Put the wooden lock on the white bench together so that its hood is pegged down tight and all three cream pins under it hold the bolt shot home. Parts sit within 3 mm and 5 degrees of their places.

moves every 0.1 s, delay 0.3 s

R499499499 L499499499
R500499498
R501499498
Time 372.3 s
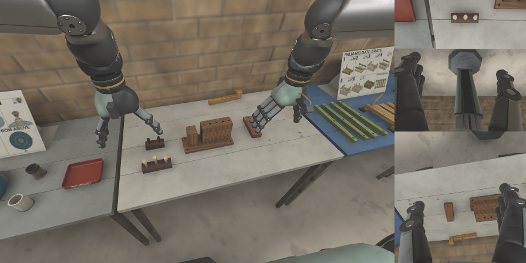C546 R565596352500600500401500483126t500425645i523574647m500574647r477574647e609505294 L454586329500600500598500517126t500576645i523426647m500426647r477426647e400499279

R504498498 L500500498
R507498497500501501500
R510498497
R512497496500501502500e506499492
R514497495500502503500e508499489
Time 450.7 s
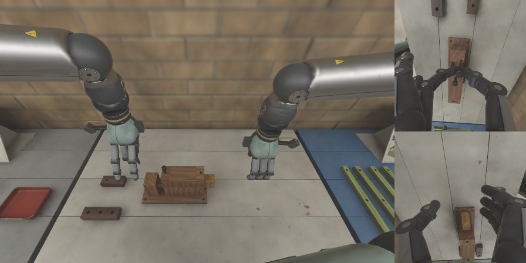C546 R547621328500600500500500400072t500454645i523544646m500544647r477544647e612526306 L450607328499600498500502600009t500513644i523416643m500487646r477423645e395513286

L554498498499500499500e543501518
R499499499 L554500498
L554500498
L546503498
L534510498
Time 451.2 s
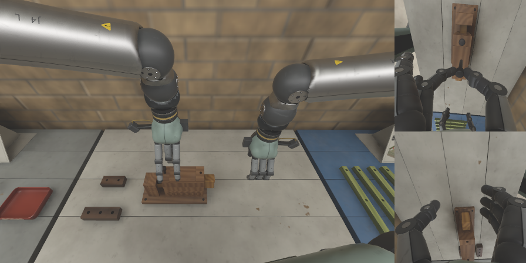C546 R547622328500600500500500400072t500454645i523544646m500544647r477544647e612526306 L483604326500600496500504600009t500513644i523416643m500487646r477423645e417508295

L520515498
L506517499
L500513499
L499506499500500500500
hold
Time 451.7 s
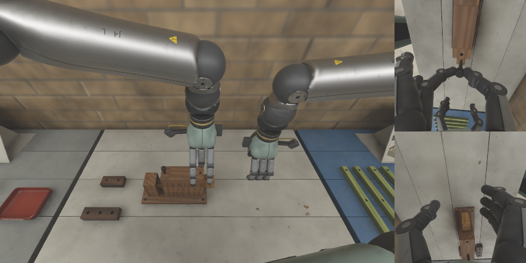C546 R546622328500600500500500400072t500454645i523544646m500544647r477544647e611526306 L502609325500600496500504600009t500513644i523416643m500487646r477423645e436512301

hold
L499499498
L498501498
L498505499499500501500
L498508499498500501500
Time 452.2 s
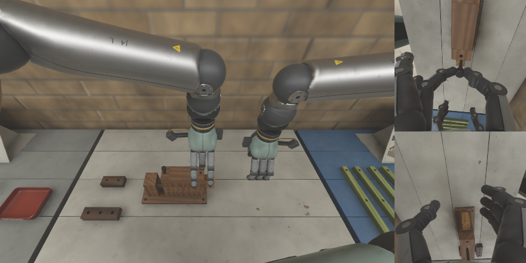C546 R547622328500600500500500400072t500454645i523544646m500544647r477544647e612526306 L503612326500600496500504600009t500513644i523416643m500487646r477423645e437514302

L499510499
L499510499
L499511499500500500500
L499511498
L499511498
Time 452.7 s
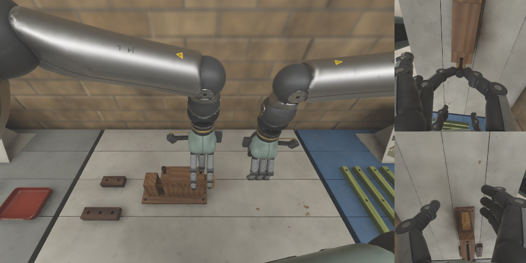C546 R547622328500600500500500400072t500454645i523544646m500544647r477544647e612526306 L502616326499600494500506600009t500513644i523416643m500487646r477423645e438516303

L499511499
L499511499
L499508498e504503501
hold
L499501499
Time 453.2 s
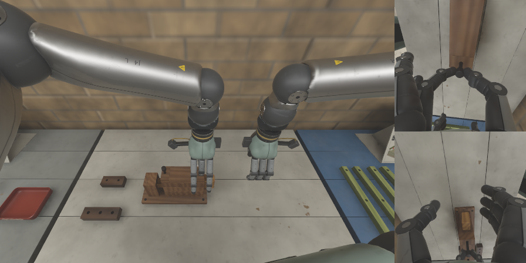C546 R547622328500600500500500400072t500454645i523544646m500544647r477544647e612526306 L502622326499600494500506600009t500513644i523416643m500487646r477423645e439520305

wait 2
Lt500489495m500518492
Lt500501500m500501500
Lm500499500
hold
Lt500501500
Lt500501500i500499499m500500499r500498499
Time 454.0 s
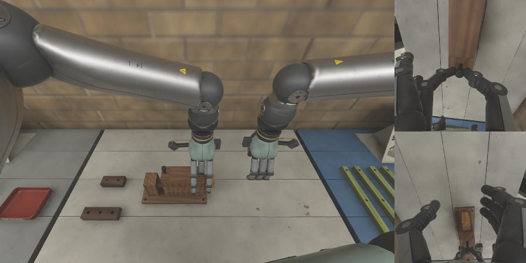C546 R547622328500600500500500400072t500454645i523544646m500544647r477544647e612526306 L502624326499600494500506600010t500514644i523416643m500486646r477423645e439521305

Lt500505500m500497500
Lm500496500
hold
Li500491495r500490495
L499496498501500500500t500502500i500488492r500484491
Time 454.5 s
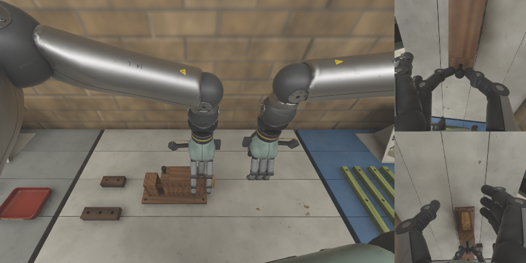C546 R547622328500600500500500400072t500454645i523544646m500544647r477544647e612526306 L502624326499600494500506600015t500516644i523416642m500484646r477422644e439521305

L500489498503500499500i500488491
L500485497504500499500i500495496r500486490
L500484496504500499500i500495496
L499488497503500499500r500493495
L499494499r500496497
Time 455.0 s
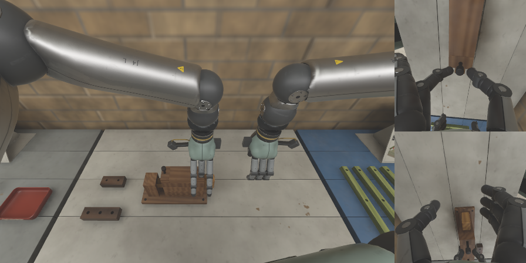C546 R547622328500600500500500400072t500454645i523544646m500544647r477544647e612525306 L502621325500600496500504600023t500521644i523406637m500480646r477407636e438519305

Li500496497r500498498
Li500496497
Li500496497r500498498
Li500496496
hold
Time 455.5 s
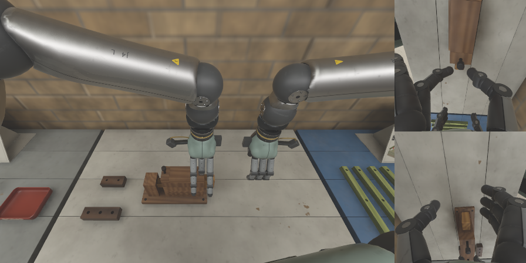C546 R547622328500600500500500400072t500454645i523544646m500544647r477544647e612526306 L503617325500600500500500600023t500521644i523403634m500480646r477399630e437516303

L498500497
hold
Li500499499
Lr500497497
hold
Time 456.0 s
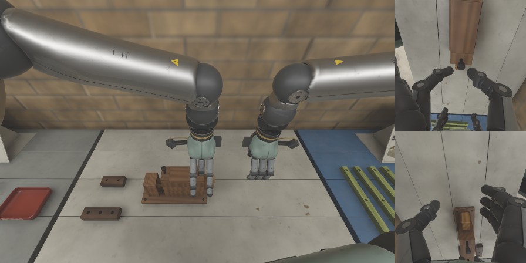C546 R547622328500600500500500400072t500454645i523544646m500544647r477544647e612526306 L502618325500600500500500600023t500521644i523398630m500480646r477400631e436516303

Lm500501500r500498498
Lt500497500m500504500
hold
Lm500504500
Lt500497500m500504500
Lt500497500m500504500
Lt500497501m500504500
Lt500497501m500504500
Lt500496500m500504500
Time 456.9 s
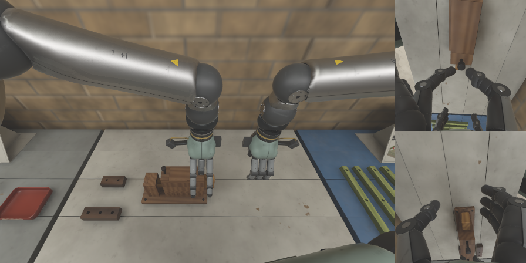C546 R547622328500600500500500400072t500454645i523544646m500544647r477544647e612526306 L502618325500600500500500600016t500518644i523398629m500485646r477400632e436516303

Lt500495500m500505500
Lt500495500m500505500
Lt500495500m500505500
Lt500495500m500504500
Lt500495500
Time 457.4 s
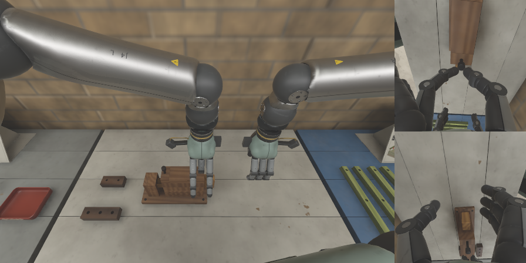C546 R547622328500600500500500400072t500454645i523544646m500544647r477544647e612526306 L502618325500600500500500600007t500514645i523398629m500490646r477400632e436516303

L499500499t500497499i500500501m500505498
L500503499t500490495i500503503m500517491r500500499
L500507499t500482490i500506505m500529483r500502502
L499509499t500477486i500506505m500535476r500505504
L499509499t500478487i500506505r500505504
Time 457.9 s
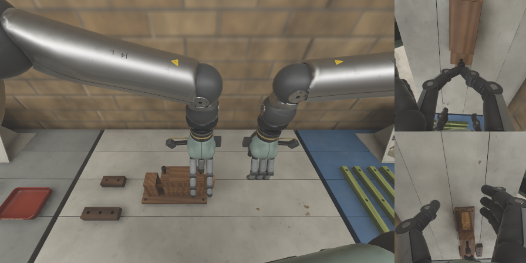C546 R547622328500600500500500400072t500454645i523544646m500544647r477544647e612526306 L502618325500600500500500600000t500509645i523397629m500494647r477400632e436516303

L499511498i500506505m500534477r500506504
L499512498t500479488i500507505r500505504
L499512499i500507505r500504503
L498512499i500507504r500505503
L498513498i500507504r500503502
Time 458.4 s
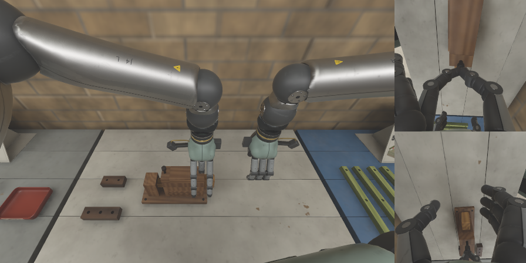C546 R547622328500600500500500400072t500454645i523544646m500544647r477544647e612526306 L503621325500600500500500600000t500507644i523405635m500496646r477407637e437519305

L499512498r500501501
L499509498i500506503r500502501
L499508498r500501500
L499500498i500504502r500499499
L499491498i500504502
